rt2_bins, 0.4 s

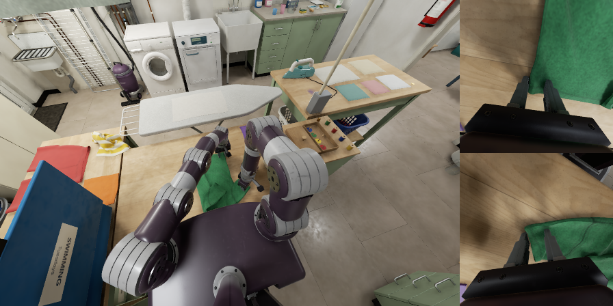R 294 -200 814, 0 0 -100, -58 81 0, 33. L 537 -132 815, 5 0 -100, 1 100 0, 33. Base. Camera 9 -22 1642, 53 -16 -83, -29 -96 0

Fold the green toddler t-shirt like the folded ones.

0 127 130 128 128 129 128 202 128 130 128 129 127 128 202 128 128 128
